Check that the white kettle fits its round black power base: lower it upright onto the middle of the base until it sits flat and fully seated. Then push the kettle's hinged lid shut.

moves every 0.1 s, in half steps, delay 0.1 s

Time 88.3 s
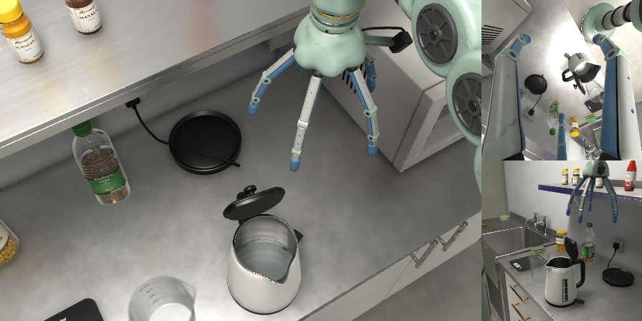C558 R528662370500600500413500450182t500400692i595469692m559581692r441581692l405469692e546570323

hold
R500494500
R500482500e500482500
R500466500e500464500
R500452500e500452500
R500446500e500450498
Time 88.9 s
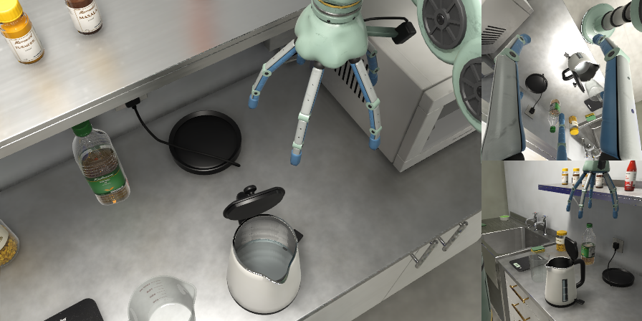C558 R528657370500600500413500450182t500400692i595469692m559581692r441581692l405469692e546567323

R500446498e496450498
R502450500e494450499
R500454500e494450501
R498462500e494452501
R500472502e494460503
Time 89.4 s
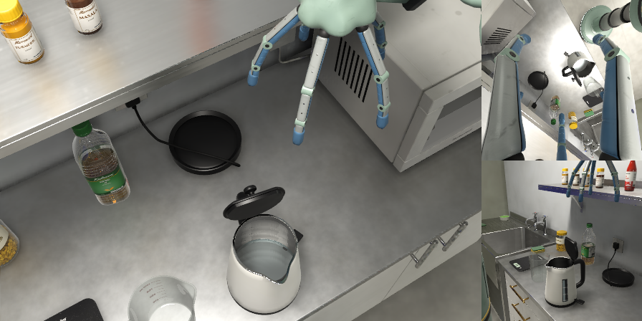C558 R528643369500600500413500450182t500400692i595469692m559581692r441581692l405469692e547554323

R500488500
Re494492499
Re494498497
Re494494497
Re492494499
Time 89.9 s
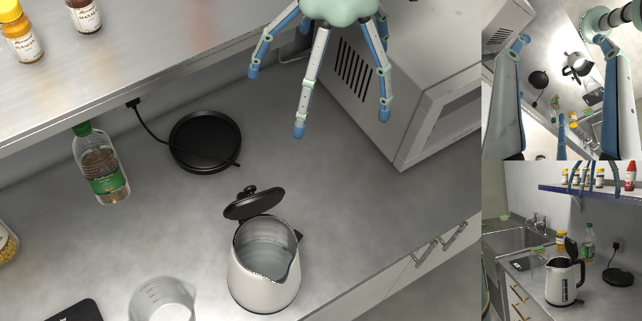C558 R528641370500600500413500450182t500400692i595469692m559581692r441581692l405469692e547550323

hold
hold
R502502500
R504514502502500498500
R508532503504498496500
R519558504505496491500
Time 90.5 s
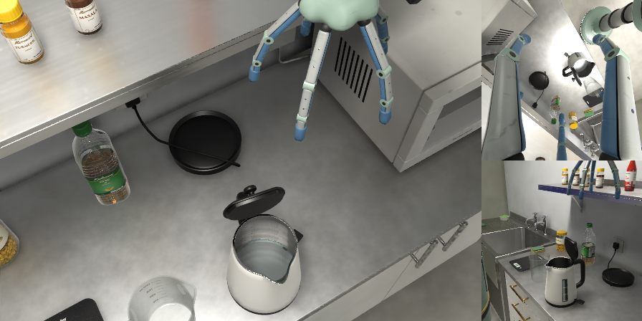C558 R528643370501600501414501450182t500400692i595469692m559581692r441581692l405469692e547550323

R531580505509494489500
R544600497511492487500
R551608492515486486500
R555610486517480486500
R556608483519472488500
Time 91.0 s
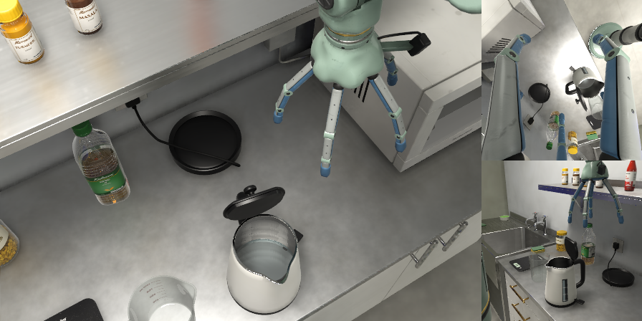C558 R539667370512599510419516443182t500400692i595469691m559581692r441581692l405469692e547557324

R562604481519462490500
R566600478522452496500
R558588477521442504500
R544574477516438514500
R528560479511436523500
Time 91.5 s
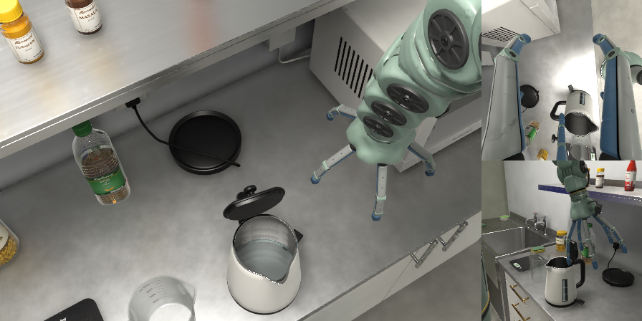C558 R553693366508594532449532420182t500400692i595469691m559581691r441581692l405469691e548569321

R514554480505438530500
R500550482500442532500
R494550485496448533500
R494560487494450535500e640580560
R492574483490450539500
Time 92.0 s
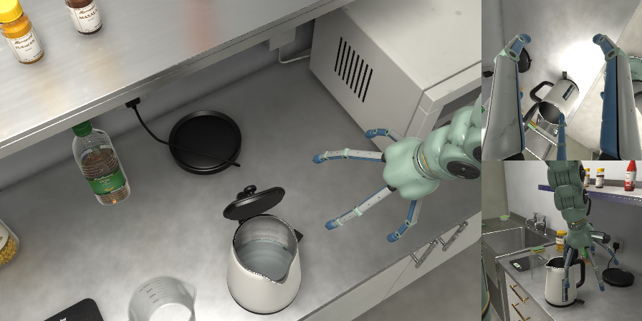C558 R552707361469591527487525404182t500400692i595469691m559581691r441581692l405469691e574581329

R480586462485450544500
R466586452485456544500
R460576446489466544500
R460564446492474539500
R465548454496482533500
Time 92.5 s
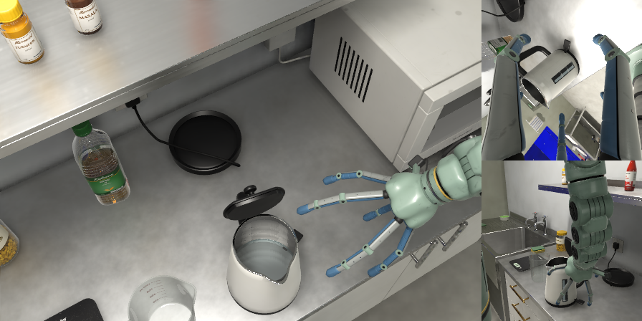C558 R542727347433574496519513403182t500400692i595469691m559581691r441581692l405469691e594613342

R476532468499490522500
R488518483499496512500
R495510494
hold
hold
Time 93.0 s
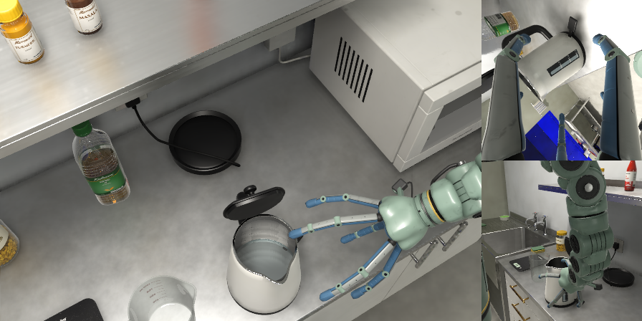C558 R537732340424564489525513404182t500400692i595469691m559581691r441581692l405469691e602630342

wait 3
Ri502499499l498499499
Ri512496495l488496495
Ri520493490l480493490
Ri527491485l472491485
Ri527491482l472491482
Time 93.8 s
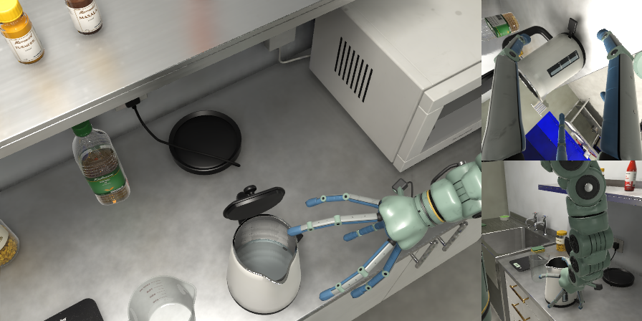C558 R537732340424565490525513404182t500400691i607465686m559581691r441581692l393465686e602630342

Ri521493485l479493485
Ri513496490l488496490
hold
hold
R492502499
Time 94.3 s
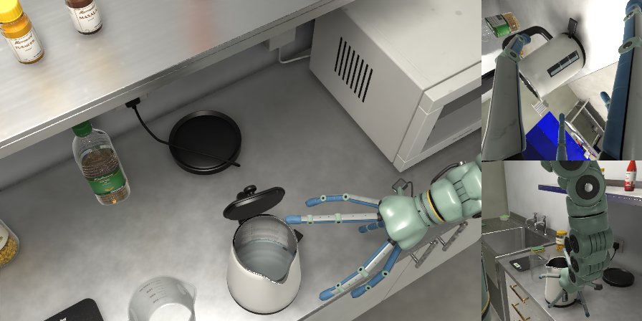C558 R537732340424565490524513404182t500400692i639455665m559581691r441581692l363455666e602630342

R482506498
R463512496
R449516494
R439514493
R435510491
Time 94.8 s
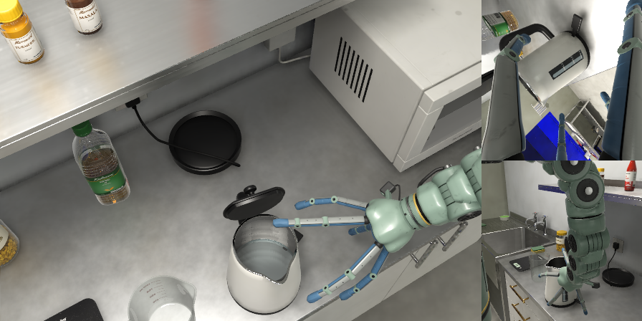C558 R530735340424565489525513404182t500400691i639455665m559581691r441581692l363455667e596632343

R434504489
R438500489500500502500
R449498492
R461498492
R473498495
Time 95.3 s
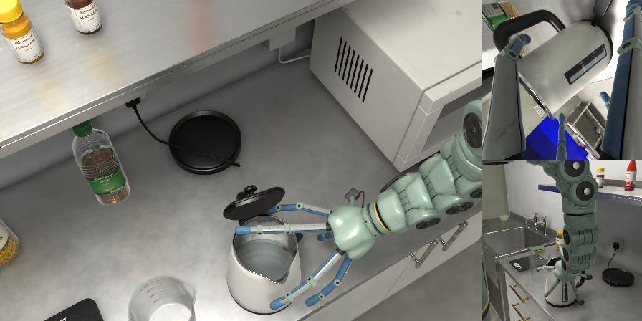C558 R514736337424564489525513404182t500400691i639455665m559581691r441581692l363455667e581633343

R484500498
R492500501
hold
hold
Rt500503500m498498500r502498500
Rt500509500m495493500r505493500
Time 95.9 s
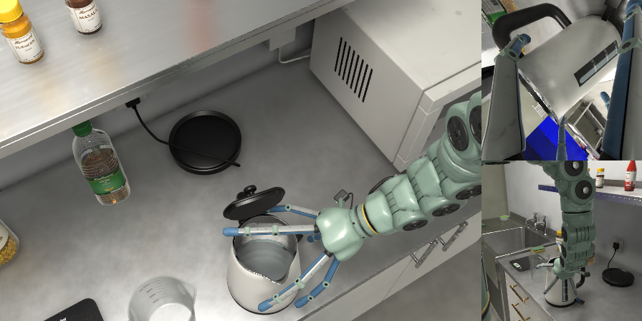C558 R510736337424564489525513404182t500400692i639455665m559581691r441581692l363455667e576633343

Rt500512500m493491500r507491500
Rt500510500m493491500r507491500
Rt500507500m493491500r506491500
Rt500505500m493491500r506491500
Rt500505500m493491500r506491500
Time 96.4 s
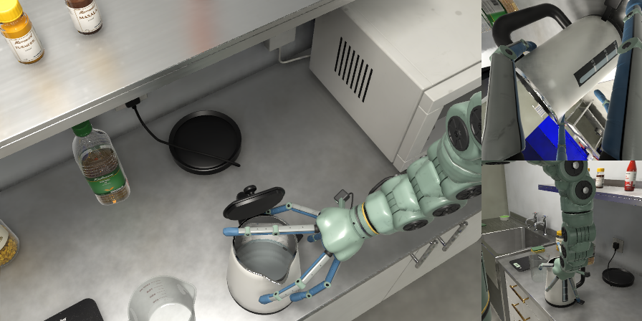C558 R510736337424564489525513404153t500415692i639455665m548566692r452566692l363455667e577633343

Rt500494500m493491500r507491500
Rt500493500m493491500r507491500
Rm493491500r507491500
Rm493491500r507491500
Rm501501500r507491500
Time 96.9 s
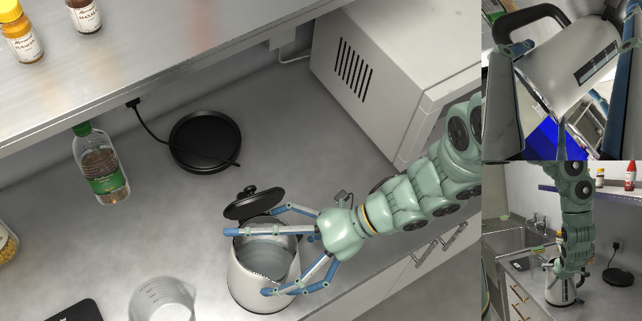C558 R510736337424564489525513404134t500409692i639455665m539554692r463552692l363455667e577633343

Rt500505500m500499500r500500499
Rt500522501i497501502m494491500r504495500l501500500
Rt500537500i494502506m485479498r511485498l504501503
Rt500549497i491503508m476467495r521472494l507502506
Rt500552496i491503507m473463493r521471493l506502505
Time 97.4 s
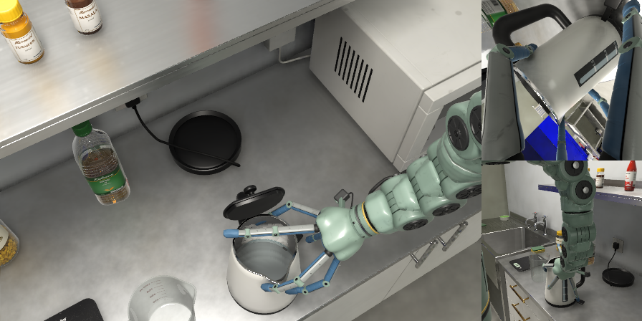C558 R510736337424564489525513404123t500418691i635456669m539553691r467545691l371458674e576633343

Ri491503507m474464494l505502504
R500500500i491503507l504501503
Ri490503506r520473494l503501502
Ri490503506r521473494
Ri490503506
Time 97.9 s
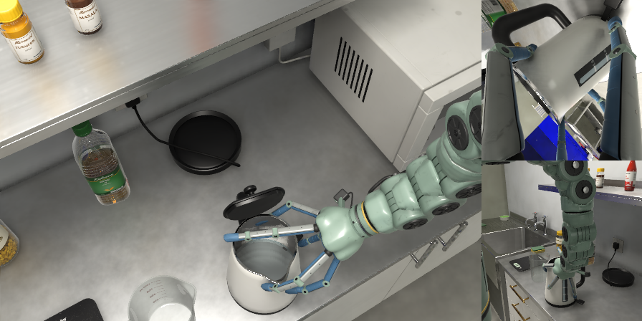C558 R510736337424564489525513404121t500418691i618462681m538552691r468544691l382462682e576633343

Rt500552497i490503505r521473494l498499499
Ri491503505r521473494
R500494500i493502503r521473494
R500486500
R500468500
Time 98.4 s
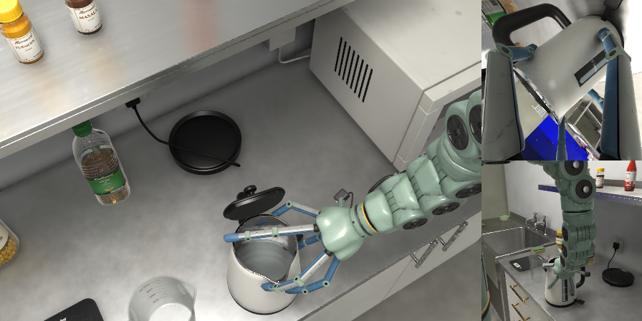C558 R510736337424564489525513404121t500418691i604466688m538552691r468544691l381461682e576633343

R502448504i499500501m475464494r521473494
R498438516502504502500m475464494r521473494
R490430537502510502500m475464494r521473494
R477442561502516502500m475464494r521473494
R463462583504522504500m475464494r521473494
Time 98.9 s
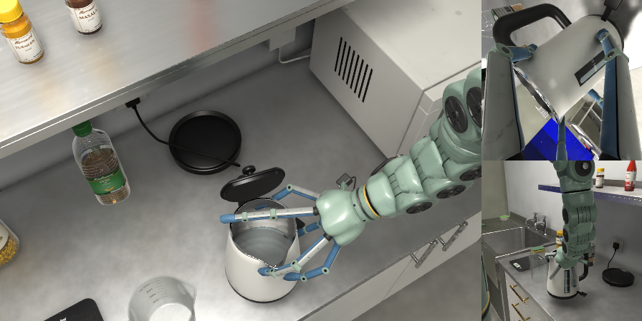C558 R509723342424565492520511403121t500418691i604466689m538552691r468544691l381461682e572621342

R457478596504526504500m475464494r521473494
R457486602504528502500m476464494r522474494
R457490602504530502500m476465494r521474494
R457490602504530504500r520472493
R459494597504532502500
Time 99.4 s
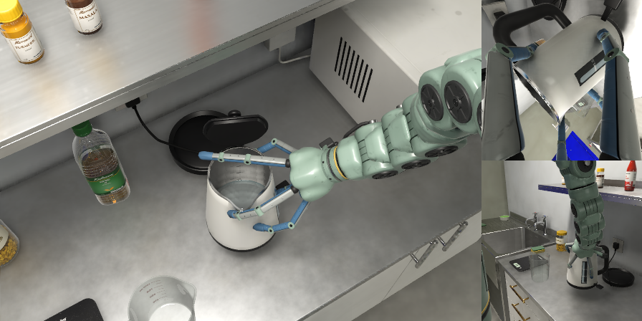C558 R497720368425565510497511401120t500418691i604466689m537552691r468544691l381461682e565619345

R459492597506532501500
R457490596506530501500
R457488600506530501500
R457488600504530502500
R455492600506532501500
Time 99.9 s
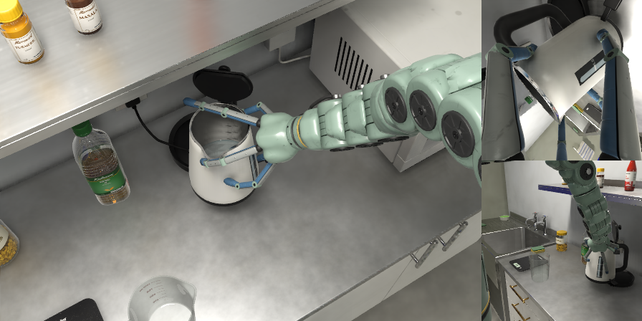C558 R486721394430565529471511405120t500418691i603466689m537551691r468544691l381461682e555623348

R453490598506530501500
R455488598506530501500
R458490587506526501500
R462490577506522501500
R474496555508516499500
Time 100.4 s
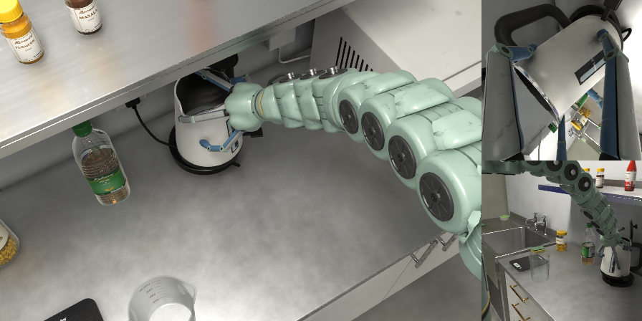C558 R476721418439566544450511414119t500418691i603466689m537550691r469543691l381461682e543632349

R488502532508510499500
R496500517
hold
hold
R501490508
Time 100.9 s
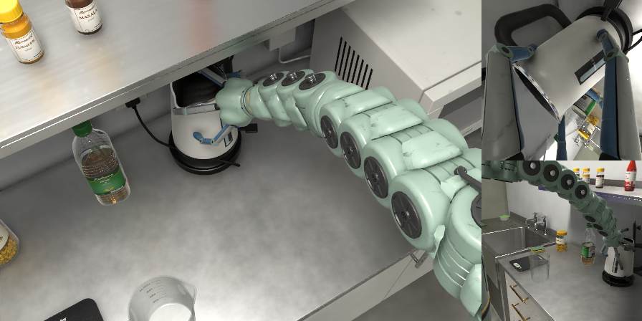C558 R474723423441565548445511417119t500418691i603466689m537550691r469543691l381461682e538638348

R501492506508500499500
hold
hold
hold
hold
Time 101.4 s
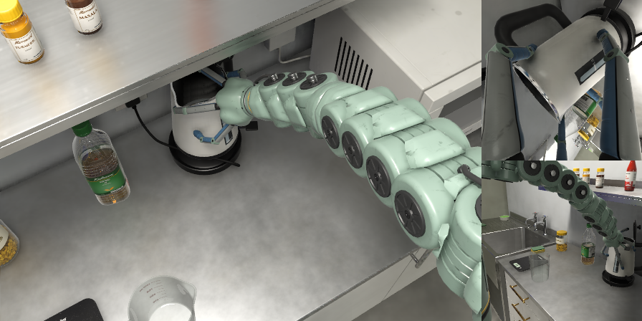C558 R474723423441564549445513417119t500418691i603466689m537550691r469543691l381461682e538638348

hold
R498492504
R497492506
hold
hold
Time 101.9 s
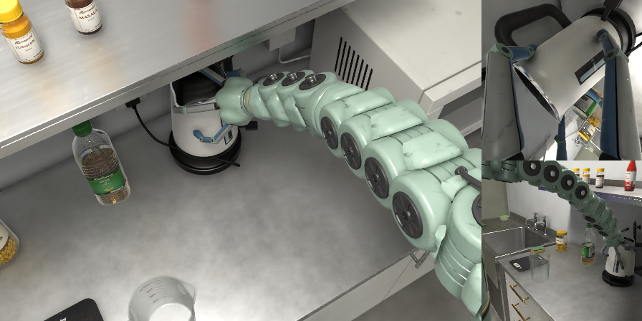C558 R473723423441565549446513417119t500418691i603466689m537550691r469543691l381461682e538639348

hold
R500496504
R498502502
R496512500
R494516501504500502500
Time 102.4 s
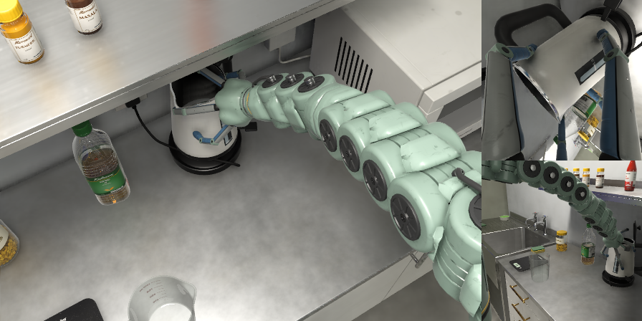C558 R473725423441565549445513417119t500418691i603466689m537550691r469543691l381461682e537640348

R496520502m477468494r519472493
R498522502r519472493
R500518502r519472493
R498510504r519472493
R498512502r519472494
